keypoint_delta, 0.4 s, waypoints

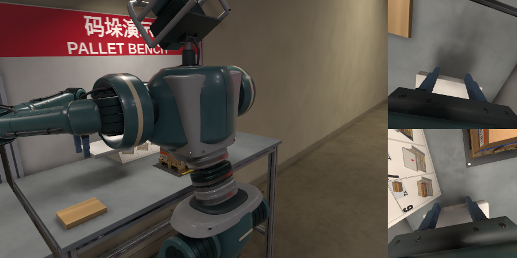R -294 314 1048, 0 100 2, 72 2 -69, 60. L -430 315 905, -2 100 -1, -73 0 69, 60. Base. Camera 444, -1 26 97, 100 4 0

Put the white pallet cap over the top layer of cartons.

R607480515498501494500498496 L610479523505501498500500506 B500500500
